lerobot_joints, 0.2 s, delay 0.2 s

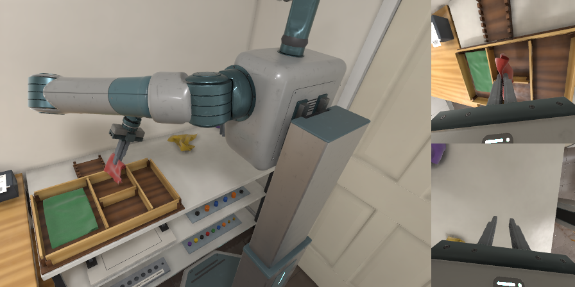R joints 56 43 -78 82 81 -81 -34, 571 -300 108, -22 13 -97, -91 33 25, 34. L joints 79 43 -112 108 64 -88 -108, 528 339 169, 0 40 -92, -1 -92 -40, 5. Torso joints 929. Base. Camera -319 550 855, 62 -56 -56, -60 -79 12
{"right_j1.pos": 56.5, "right_j2.pos": 43.3, "right_j3.pos": -77.7, "right_j4.pos": 81.6, "right_j5.pos": 81.5, "right_j6.pos": -81.3, "right_j7.pos": -34.3, "right_grip.pos": 26, "left_j1.pos": 78.8, "left_j2.pos": 43.2, "left_j3.pos": -111.6, "left_j4.pos": 108.3, "left_j5.pos": 63.9, "left_j6.pos": -87.7, "left_j7.pos": -107.8, "left_grip.pos": 4, "t1.pos": 929.5, "forward.pos": 0.0, "left.pos": 0.0, "turn_left.pos": 0.0}

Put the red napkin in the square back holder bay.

{"right_j1.pos": 56.5, "right_j2.pos": 43.4, "right_j3.pos": -77.7, "right_j4.pos": 81.7, "right_j5.pos": 81.5, "right_j6.pos": -81.3, "right_j7.pos": -34.3, "right_grip.pos": 26, "left_j1.pos": 77.2, "left_j2.pos": 46.7, "left_j3.pos": -113.4, "left_j4.pos": 102.8, "left_j5.pos": 60.9, "left_j6.pos": -82.2, "left_j7.pos": -114.0, "left_grip.pos": 0, "t1.pos": 929.2, "forward.pos": 0.0, "left.pos": 0.1, "turn_left.pos": 0.0}
